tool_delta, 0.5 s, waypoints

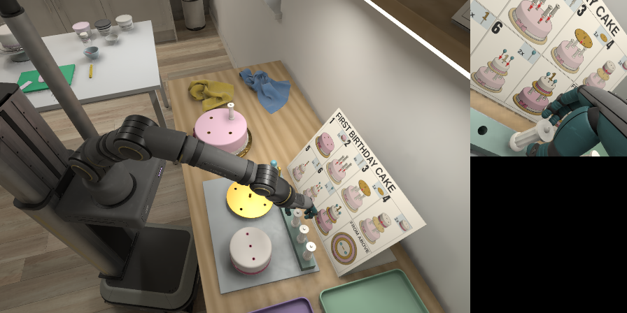R 152 760 402, 0 100 0, 100 0 -6, 37, tips 13 15 104, 18 64 106, 3 63 105. Base. Camera 882, -3 77 63, 100 4 0

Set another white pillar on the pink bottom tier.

R500500508500500500493t500504500i499495500m500496500
